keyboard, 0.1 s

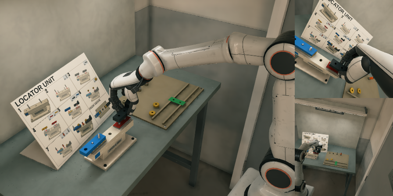R -89 749 968, 0 100 5, -84 -3 54, 26, tips 21 42 176, 34 89 178, 9 89 178, -15 61 80, -31 59 72. Camera 882, 0 58 81, 100 0 0

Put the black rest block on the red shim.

> f1 x15
